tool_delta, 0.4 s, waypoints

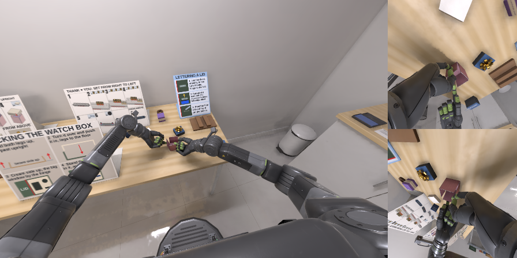R -101 528 420, -91 -14 39, -13 99 6, 0, tips 33 78 95, 28 108 122, 5 41 64, -10 38 59, -22 37 55. L -145 553 449, 95 26 17, 26 -97 5, 0, tips 33 -78 95, 29 -110 121, 5 -41 64, -10 -38 58, -22 -37 55. Base. Camera 654, 0 73 68, 100 0 0

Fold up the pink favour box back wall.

R500504499499500501500t499501500i501511495m500500501r500500500l500500500 L500488539t501500500i500500500m500500501r500500500l500500501 B500500500
